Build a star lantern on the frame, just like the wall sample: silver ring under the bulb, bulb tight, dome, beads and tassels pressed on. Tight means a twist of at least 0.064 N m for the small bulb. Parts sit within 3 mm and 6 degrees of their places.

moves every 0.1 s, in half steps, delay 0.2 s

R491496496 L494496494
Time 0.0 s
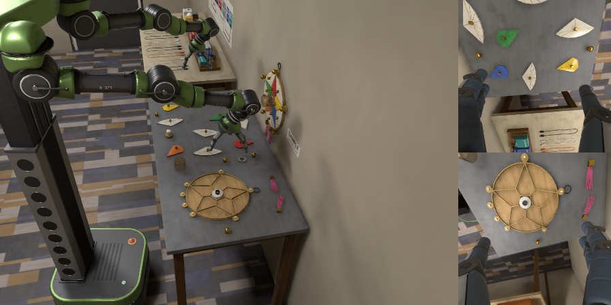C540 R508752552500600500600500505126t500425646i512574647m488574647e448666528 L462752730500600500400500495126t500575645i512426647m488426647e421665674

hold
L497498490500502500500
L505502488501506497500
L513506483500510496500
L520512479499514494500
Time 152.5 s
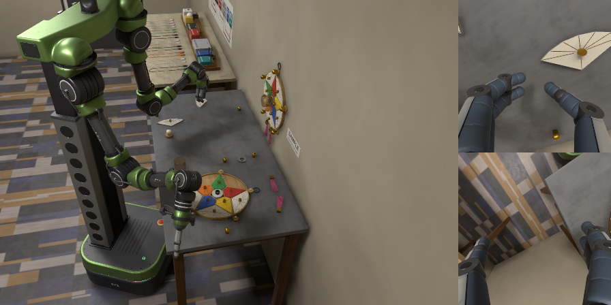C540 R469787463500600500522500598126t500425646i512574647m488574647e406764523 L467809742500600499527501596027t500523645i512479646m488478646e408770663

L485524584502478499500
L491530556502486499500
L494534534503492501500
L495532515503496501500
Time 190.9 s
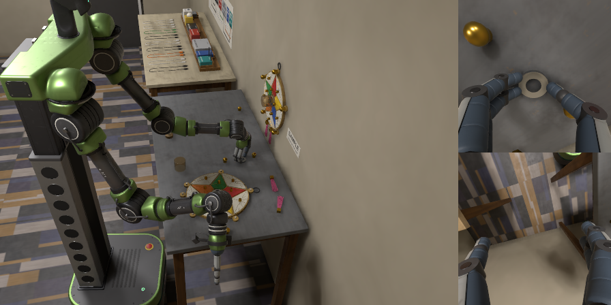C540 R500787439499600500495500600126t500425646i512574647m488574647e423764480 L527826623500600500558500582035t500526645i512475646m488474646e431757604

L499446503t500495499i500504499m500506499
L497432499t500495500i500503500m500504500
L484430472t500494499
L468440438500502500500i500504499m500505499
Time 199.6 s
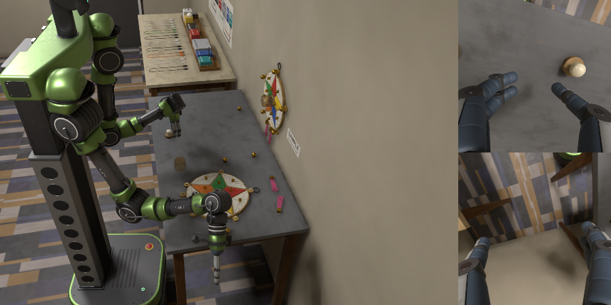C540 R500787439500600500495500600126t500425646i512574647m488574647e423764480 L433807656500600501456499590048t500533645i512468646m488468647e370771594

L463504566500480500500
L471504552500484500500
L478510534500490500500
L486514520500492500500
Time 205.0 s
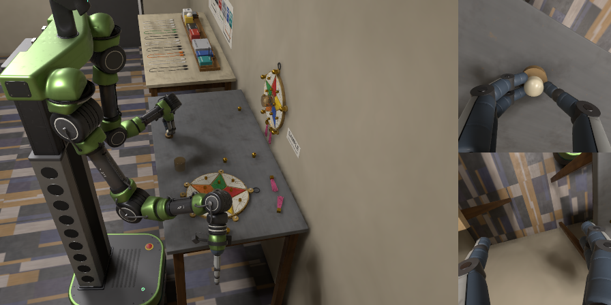C540 R500787439499600500495500600126t500425646i512574647m488574647e423764480 L426820668500600500444500583020t500519645i512482647m488482647e374771594

hold
hold
L499486498
L499472498
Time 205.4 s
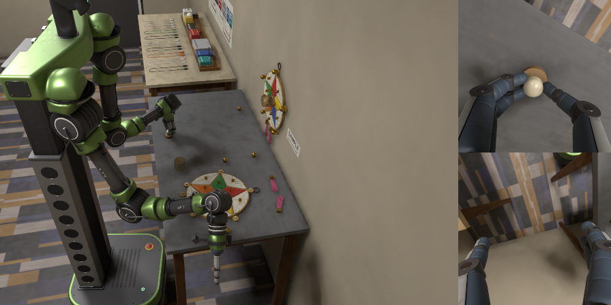C540 R500787439499600500495500600126t500425646i512574647m488574647e423764480 L426820668500600500444500583019t500518645i512482646m488482646e374771594

L497452499
L500438496
L513430478500508500500
L528432458500516500500
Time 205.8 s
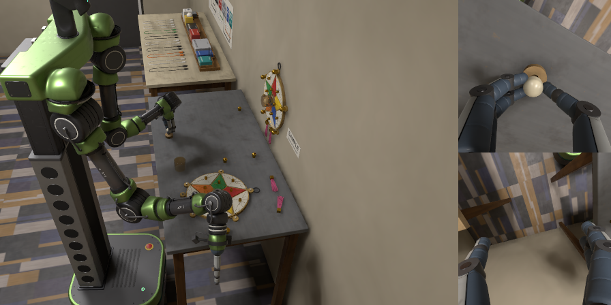C540 R500787439499600500495500600126t500425646i512574647m488574647e423764480 L426815668500600500444500583019t500518645i512482646m488482646e374771594

L545450431500524500500
L556472413500530500500
L563488402500534500500
L565496398497536499500
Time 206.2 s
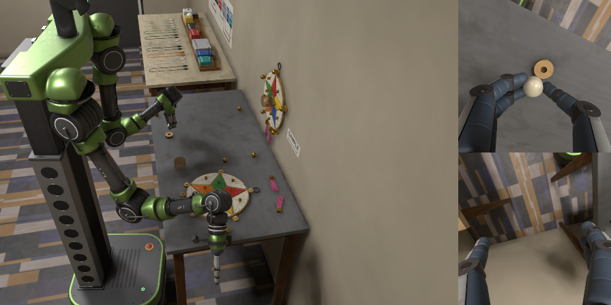C540 R500787439499600500495500600126t500425646i512574647m488574647e423764480 L431805660500600501452499588019t500518645i512482646m488482646e372771594

L566498396497534499500
L565498394497534499500
L563500395499534498500
L562502396499536498500
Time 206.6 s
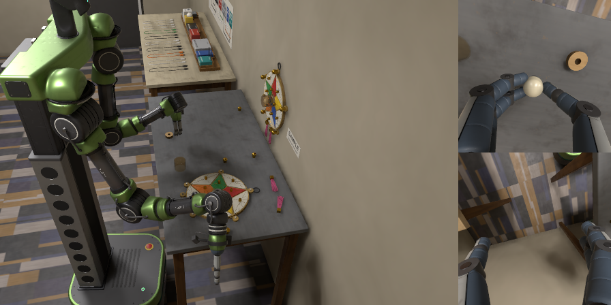C540 R500787439499600500495500600126t500425646i512574647m488574647e423764480 L443804643500600501471499596019t500518645i512482646m488482646e370771597

L562500396497536499500
L562498396497536499500
L564498397497534499500
L564498397497534499500
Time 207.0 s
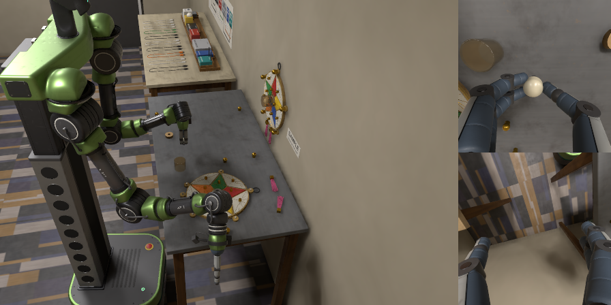C540 R500787439499600500495500600126t500425646i512574647m488574647e423764480 L454804625500600501492499600019t500518645i512482646m488482646e373771600

L563500395497534499500
L563500395497536499500
L564502392497536499500
L564502392497536499500
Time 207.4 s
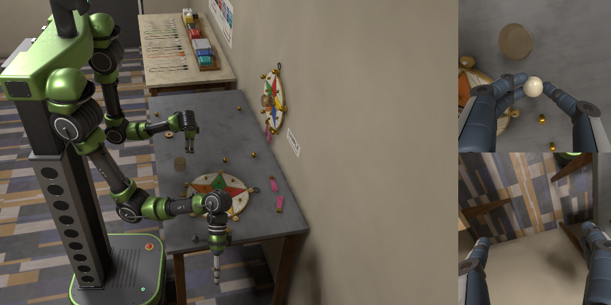C540 R501787439499600500495500600126t500425646i512574647m488574647e423764480 L465803607500600501512499599019t500518645i512482646m488482646e382772600

L565502394497534499500
L566500396499534498500
L567498397499534498500
L565494398499534498500
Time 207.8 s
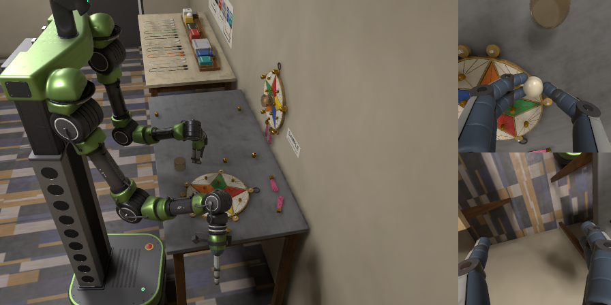C540 R500787439499600500495500600126t500425646i512574647m488574647e423764480 L477804588500600500533500595019t500518645i512482646m488482646e393771596

L565496398497534499500
L563498402497534499500
L556506411498530501500
L547514426499526498500
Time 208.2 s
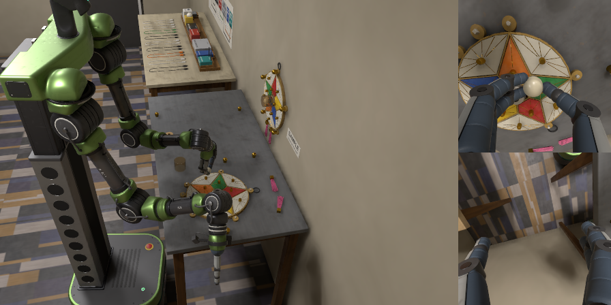C540 R501787439499600500495500600126t500425646i512574647m488574647e423764480 L490804568500600500553500585019t500518645i512482646m488482646e404768589

L532522448499518498500
L520528467499512498500
L510530485
L502528496
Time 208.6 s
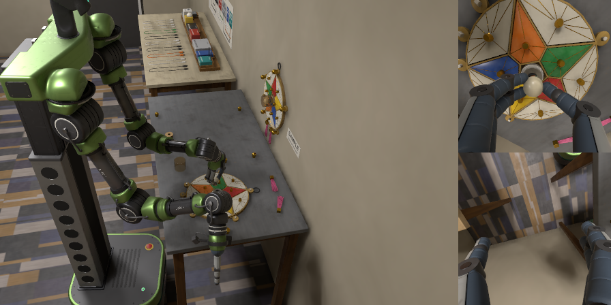C540 R501787439499600500495500600126t500425646i512574647m488574647e423764480 L497807557500600500564500577019t500518645i512482646m488482646e411765585

L498518501
Lt500493498i500508498m500508498
hold
hold
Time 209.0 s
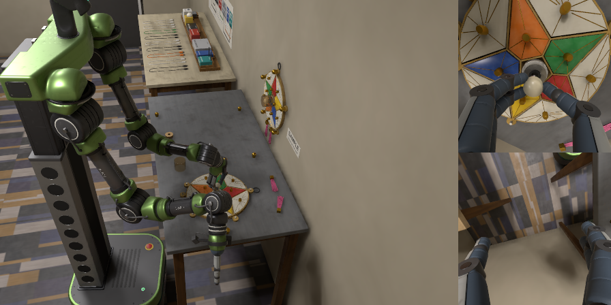C540 R500787439499600500495500600126t500425646i512574647m488574647e423764480 L498811557500600500564500576019t500518645i512482646m488482646e411765584

hold
L499500503
L499502503
L500506504
L500508504500502500500
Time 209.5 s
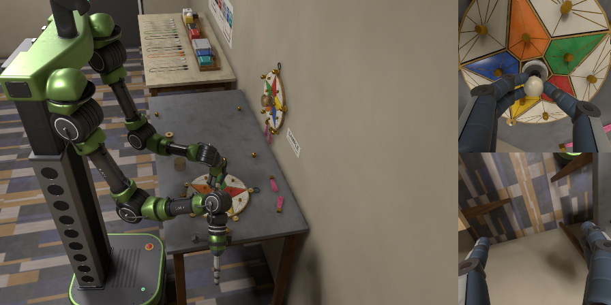C540 R500787439499600500495500600126t500425646i512574647m488574647e423764480 L498811557500600500564500576019t500518645i512483646m488483647e411765584

L499508503
L499506503
L498506501
L498506501
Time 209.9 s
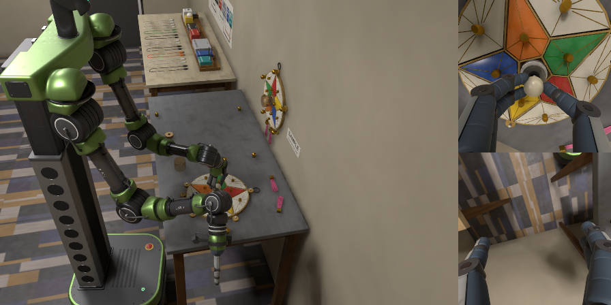C540 R501787439499600500495500600126t500425646i512574647m488574647e423764480 L498813557500600500565500576019t500519645i512483646m488483647e411765585

L498506501
L499506503
L499506503
L498498501
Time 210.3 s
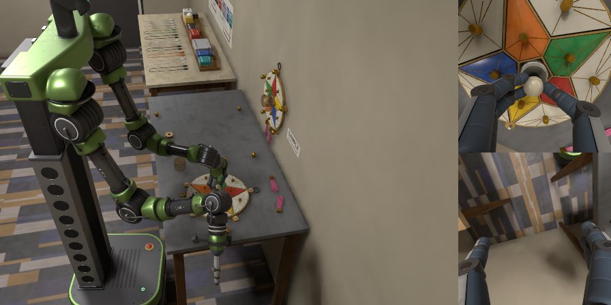C540 R500787439500600500495500600126t500425646i512574647m488574647e423764480 L498814557500600500565500576019t500519645i512483646m488483646e410765585

hold
hold
hold
hold
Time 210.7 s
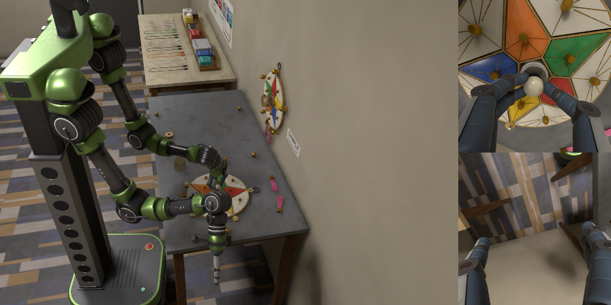C540 R500787439499600500495500600126t500425646i512574647m488574647e423764480 L498814557500600500565500576019t500519645i512483646m488483646e411765585

hold
hold
L499500503
L499502503
hold
L498504504
hold
L498502501
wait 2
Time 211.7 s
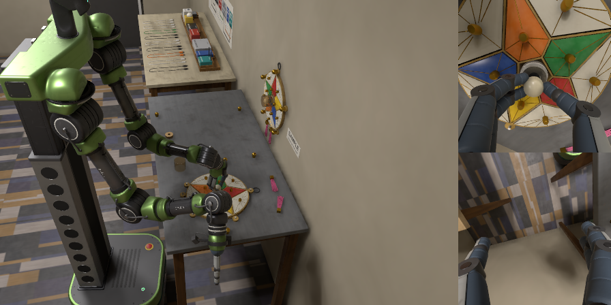C540 R500787439499600500495500600126t500425646i512574647m488574647e423764480 L498814557500600500565500576019t500519645i512483646m488483646e410765585

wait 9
Li500505498m500506498
Lm500505498
Lt500493497
Lt500494498i500504499
Lm500504499
L497500502
hold
hold
hold
L499502503
hold
hold
hold
hold
hold
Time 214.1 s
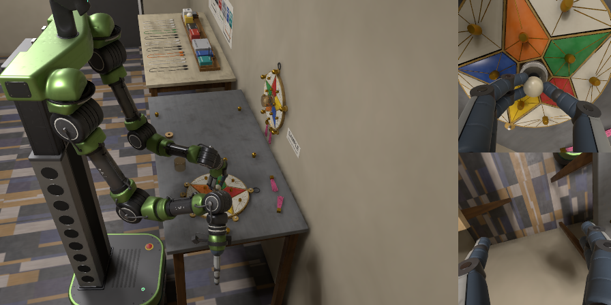C540 R500787439500600500495500600126t500425646i512574647m488574647e423764480 L498814557500600500565500576019t500518645i512483646m488482646e410765585

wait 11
L498500501500504500500
L498502501500514500500
L498502501500526500500
L499502503499536498500
L498502504499540498500
L497500502500540500500
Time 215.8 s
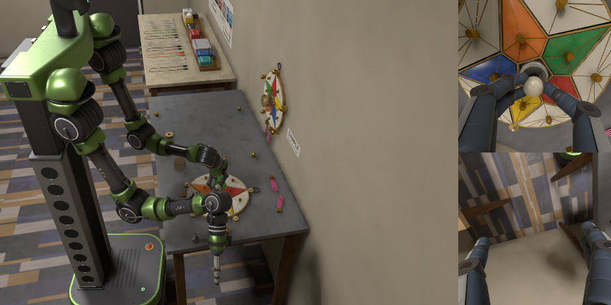C540 R500787439499600500495500600126t500425646i512574647m488574647e423764480 L498814557500600500574500567019t500519645i512483646m488482646e409766586

L499502503500540500500
L499502503500538500500
L498500504499538498500
L498500504499540498500
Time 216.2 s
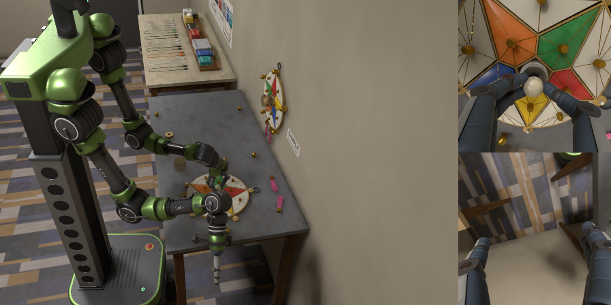C540 R501787439499600500495500600126t500425646i512574647m488574647e423764480 L498814557500600500588500548019t500518645i512483646m488482646e406767588

L498502504500540500500
L499502503500540500500
L499502503500536500500
hold
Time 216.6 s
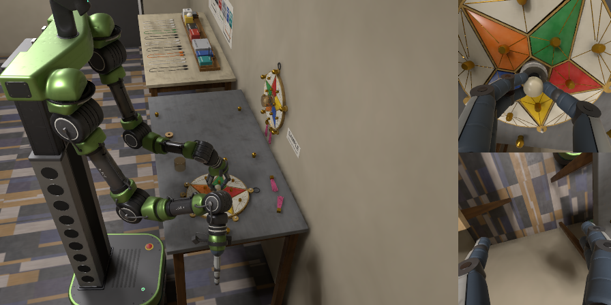C540 R500787439499600500495500600126t500425646i512574647m488574647e423764480 L498814557500600500596500527019t500518645i512483646m488482646e404768590

hold
hold
hold
L498498501t500497499i500503499m500503499
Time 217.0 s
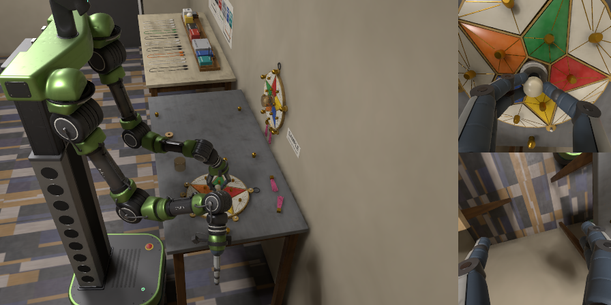C540 R500787439499600500495500600126t500425646i512574647m488574647e423764480 L498814557500600500599500517020t500519645i512482646m488482646e403768590

Lt500499500i500501500m500501500
Lt500501500i500499500m500499500
Lt500502500i500497500m500497500
Lt500504500i500496500m500496500
hold
Lt500502500
Lt500501500i500498500m500498500
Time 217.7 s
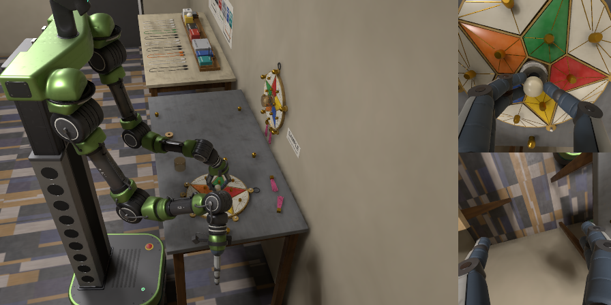C540 R501787439499600500495500600126t500425646i512574647m488574647e423764480 L498814557500600500599500517027t500522645i512479647m488479647e403768590

Lt500501500
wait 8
L498500501500492500500
L497500502500468500500
L497500502500444500500
L497498502500430500500
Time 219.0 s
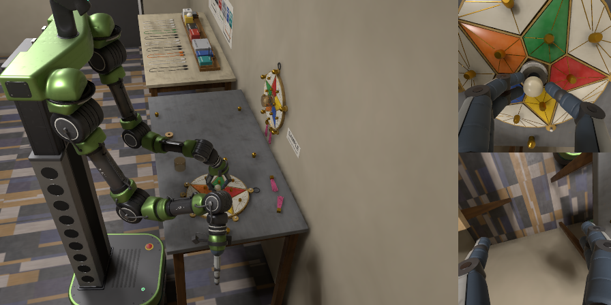C540 R500787439499600500495500600126t500425646i512574647m488574647e423764480 L498814557500600500598500520030t500524645i512477647m488477647e403768590

L498498501500424500500
L499498498500422500500
L497498499500422500500
L498498501500422500500
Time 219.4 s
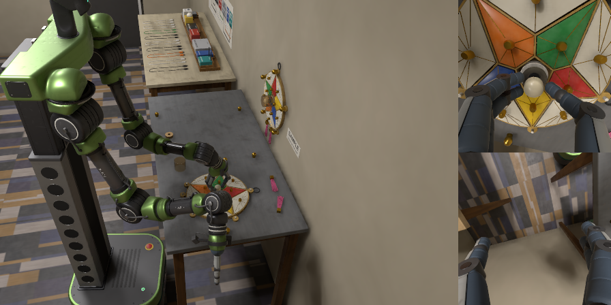C540 R500787439499600500495500600126t500425646i512574647m488574647e423764480 L498814557500600499582501557030t500524645i512477647m488477647e408767587

L498498501500424500500
L499498503501430502500
L498498501501454502500
hold
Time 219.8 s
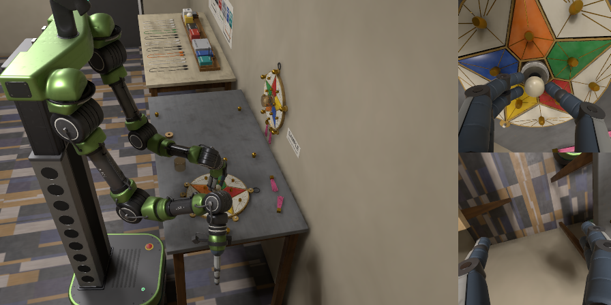C540 R501787439499600500495500600126t500425646i512574647m488574647e423764480 L498814557501600499548501588030t500524645i512477647m488477647e414764583

L497498502500494500500
hold
L498498504
hold
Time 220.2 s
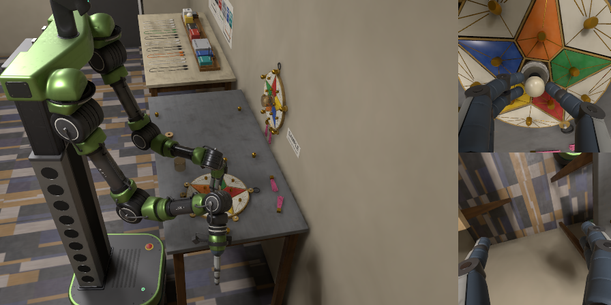C540 R500787439499600500495500600126t500425646i512574647m488574647e423764480 L498814557500600499534501594030t500524645i512477647m488477647e416763582

hold
hold
Lt500496500i500505500m500505500
hold
Li500505500m500505500
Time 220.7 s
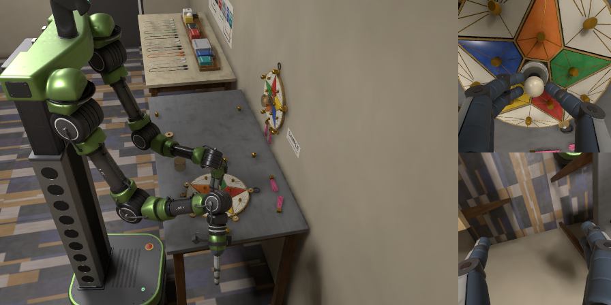C540 R501787439499600500495500600126t500425646i512574647m488574647e423764480 L498814557500600499534501594029t500523645i512477647m488477647e415763582

Lt500496500i500505500m500505500
Lt500501500i500505500m500505500
Li500501500m500502500
Lt500497499i500503499m500502499
Lt500493498i500505498m500504498
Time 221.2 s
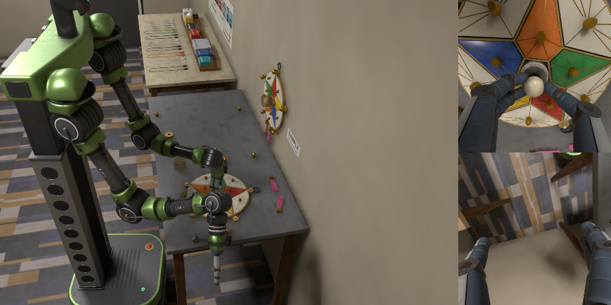C540 R500787439499600500495500600126t500425646i512574647m488574647e423764480 L498814557500600499534501594021t500521645i512483647m488483647e415763582

Lt500492498m500505498
Li500505498
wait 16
L498498501500508500500
L498498501500532500500
L498500501500556500500
L498500501500570500500
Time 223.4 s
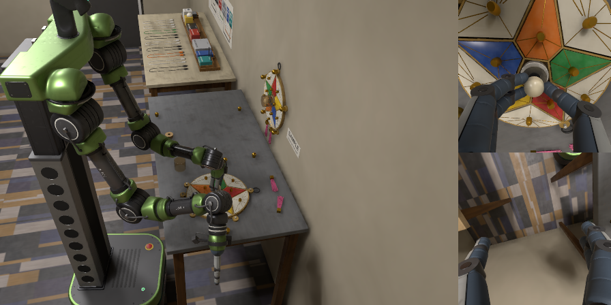C540 R501787439499600500495500600126t500425646i512574647m488574647e423764480 L498814557500600499540501592020t500520645i512483647m488483647e415763582

L498498501499576498500
L498500501499576498500
L498500501499578498500
L498500501499578498500
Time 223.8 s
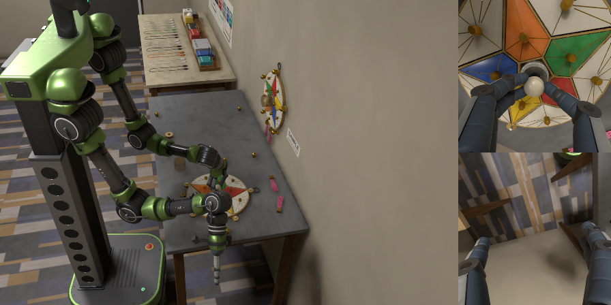C540 R500787439499600500495500600126t500425646i512574647m488574647e423764480 L498814557499600499575501566020t500520645i512483647m488483647e409766586

L498500501499578498500
L498498501499570498500
L499498503499546498500
hold
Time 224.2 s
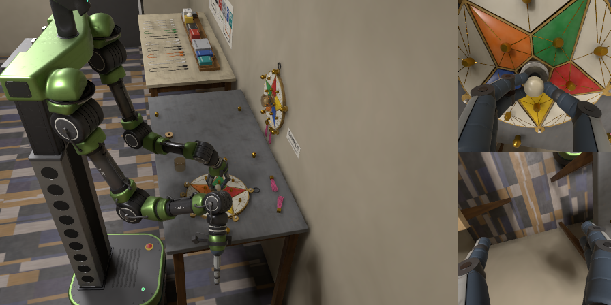C540 R500787439499600500495500600126t500425646i512574647m488574647e423764480 L498814557499600499597501522020t500520645i512483647m488483646e404768590

hold
hold
hold
Lt500498499i500502499m500502499
Lt500501500i500499500m500499500
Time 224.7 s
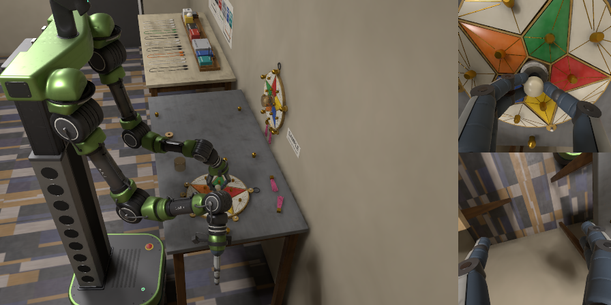C540 R500787439499600500495500600126t500425646i512574647m488574647e423764480 L498814557500600499598500517022t500521645i512481647m488482647e403769591

Lt500502500i500498500m500498500
Lt500503500i500497500m500497500
Lt500504500i500497500m500497500
Lt500502500i500497500m500497500
Li500497500m500497500
hold
Lt500501500
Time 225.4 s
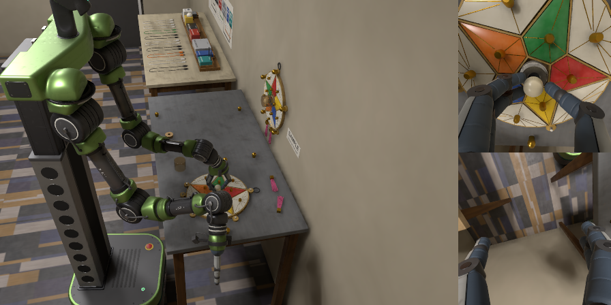C540 R501787439499600500495500600126t500425646i512574647m488574647e423764480 L498814557500600499598500517029t500523645i512478647m488478647e403769591

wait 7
L498498501500492500500
L496500500500470500500
L496500500500446500500
L496500500500430500500
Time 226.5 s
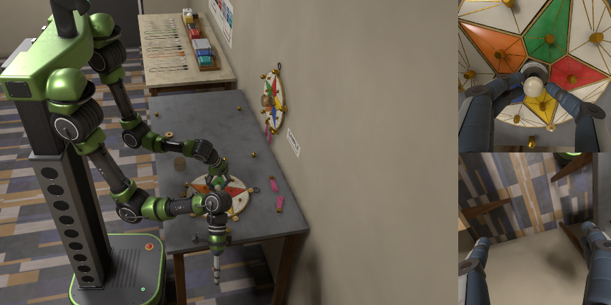C540 R500787439499600500495500600126t500425646i512574647m488574647e423764480 L498814557500600499598500520031t500524645i512477647m488477647e403768590

L498498501500424500500
L500496500500422500500
L500498500500422500500
L500498500500422500500
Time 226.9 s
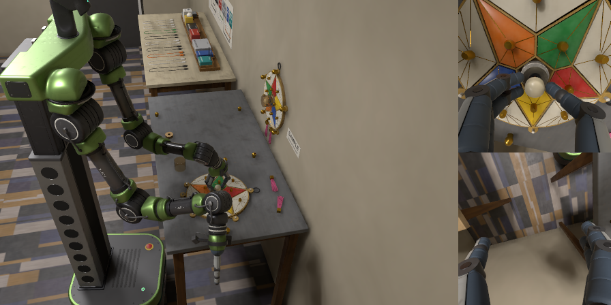C540 R500787439499600500495500600126t500425646i512574647m488574647e423764480 L498814557500600498579501561031t500524645i512477647m488477647e407767587

L498498501500422500500
L498498501501430502500
L498498501501454502500
hold
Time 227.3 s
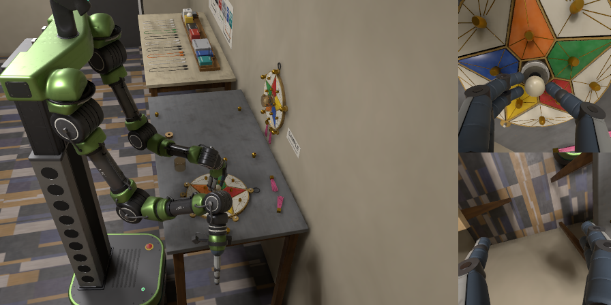C540 R501787439499600500495500600126t500425646i512574647m488574647e423764480 L498814557501600498548501588031t500524645i512477647m488477647e414764583

L498498504500494500500
hold
hold
hold
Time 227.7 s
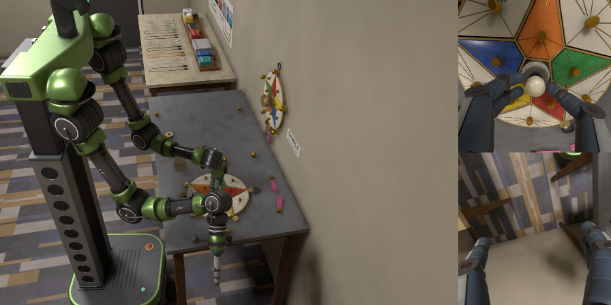C540 R500787439499600500495500600126t500425646i512574647m488574647e423764480 L498814557501600499534501594031t500524645i512477647m488477647e415763582

hold
Lt500496500i500505500m500505500
hold
Lt500496500i500505500m500505500
Lt500499500i500505500m500505500
Lt500501500i500505500m500505500
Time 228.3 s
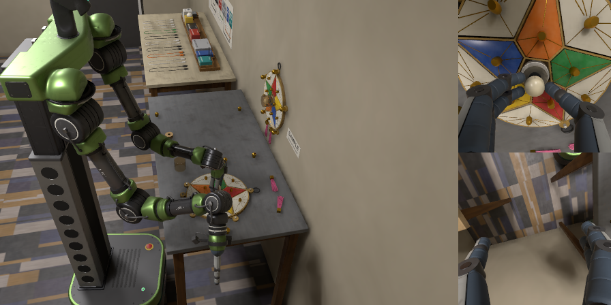C540 R501787439499600500495500600126t500425646i512574647m488574647e423764480 L498814557501600499534501594024t500522645i512481647m488481647e415763582

Li500502500m500505500
Lt500498499i500502499m500501499
Lt500494498i500504498m500503498
hold
Lt500495499
hold
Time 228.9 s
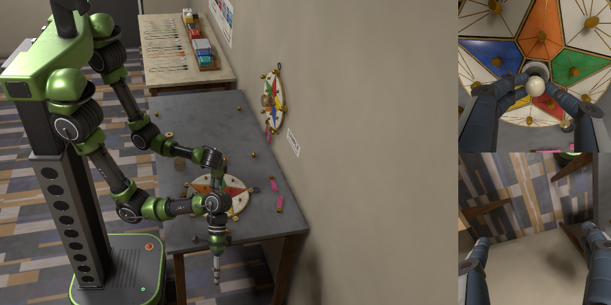C540 R501787439499600500495500600126t500425646i512574647m488574647e423764480 L498814557501600499534501594020t500521645i512483647m488484646e415763582

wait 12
L497498502500508500500
L497498502500530500500
L497500502500554500500
L497500502500572500500
L497498502500578500500
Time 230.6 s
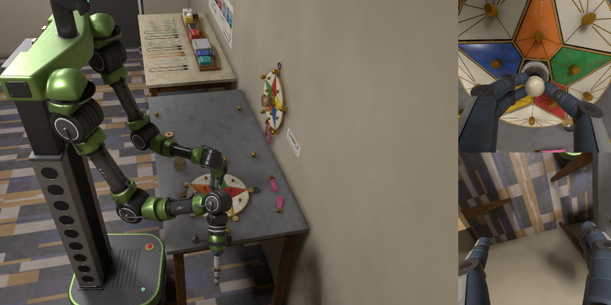C540 R501787439499600500495500600126t500425646i512574647m488574647e423764480 L498814557500600499548501588020t500521645i512483646m488484646e413764583

L497498502499578498500t500495499m500504499
L498500501499578498500i500505499
L498500501499578498500t500494498
L497500502499578498500
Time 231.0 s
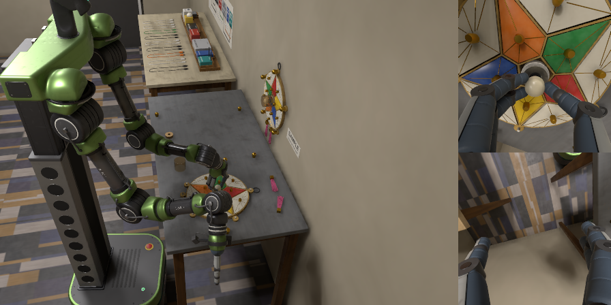C540 R500787439499600500495500600126t500425646i512574647m488574647e423764480 L498814557500600499582501557020t500521645i512483646m488484646e407767587

L497500502499570498500
L498498501499546498500
hold
hold
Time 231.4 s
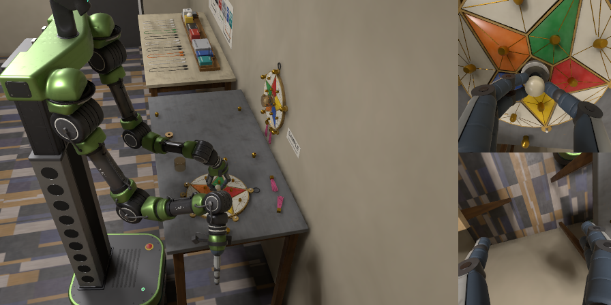C540 R500787439499600500495500600126t500425646i512574647m488574647e423764480 L498814557499600499598501520020t500521645i512483647m488485646e403768590

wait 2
Lt500498499i500502499m500502499
Lt500501500i500499500m500499500
Lt500502500i500498500m500498500
Lt500503500i500497500m500497500
Lt500503500i500497500m500497500
Lm500497500
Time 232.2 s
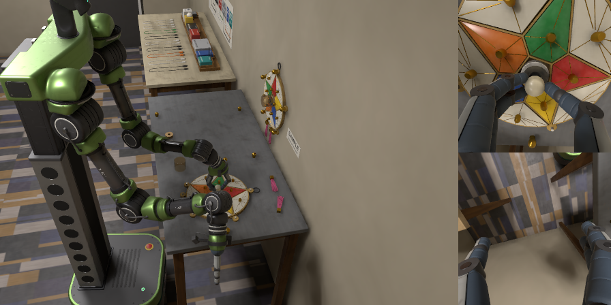C540 R500787439499600500495500600126t500425646i512574647m488574647e423764480 L498814557500600499598501517024t500523645i512481647m488483646e403769591

Lt500500501i500496500m500495500
Lt500499500
Lt500499500
hold
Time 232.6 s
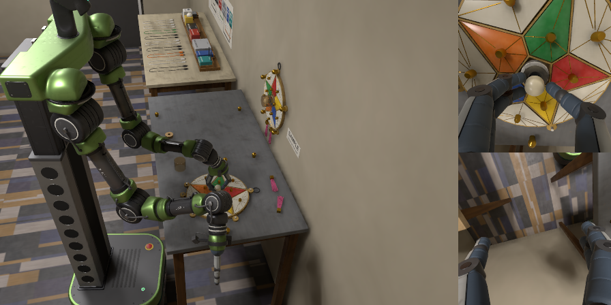C540 R500787439499600500495500600126t500425646i512574647m488574647e423764480 L498814556500600499598500517030t500524645i512477647m488478646e403769591

hold
Lt500501500
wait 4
L497500502500492500500
L497500502500470500500
L497498502500446500500
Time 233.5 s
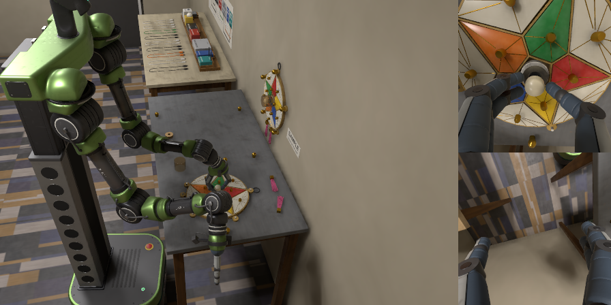C540 R500787439499600500495500600126t500425646i512574647m488574647e423764480 L498814557500600499598501518031t500525645i512477647m488477646e403769591

L499498503500430500500
L499498503500424500500
L501498502500422500500
L498498501500422500500
